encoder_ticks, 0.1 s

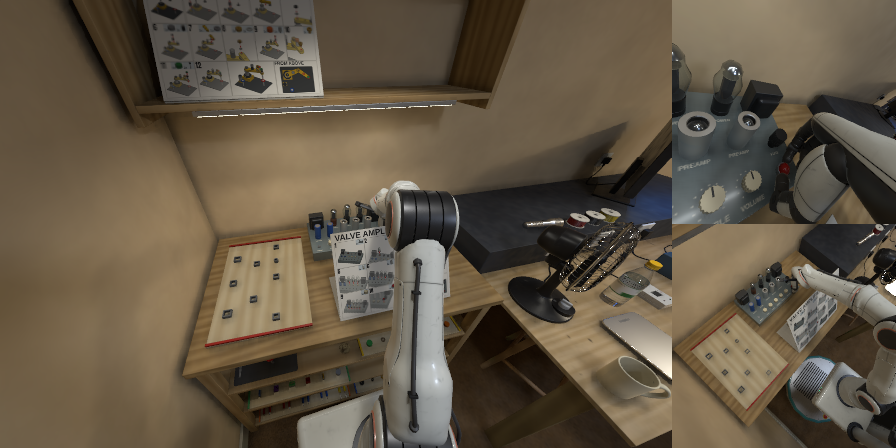R joints 21 34 90 -48 34 52, 717 -300 874, 0 0 -100, 62 -78 0, 8, tips 24 44 154, 25 86 156, 9 62 95, -14 59 84, -30 57 76. Torso joints 465. Base. Camera 25 132 1545, 77 -21 -61, -27 -96 0
2282,2431,3067,1505,2434,2641,8,24,44,154,25,86,156,9,62,95,-14,59,84,-30,57,76,465,0,0,2048

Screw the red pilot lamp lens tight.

2271,2438,3056,1464,2480,2703,0,24,48,153,25,82,155,9,63,95,-15,59,85,-30,57,77,465,0,0,2048
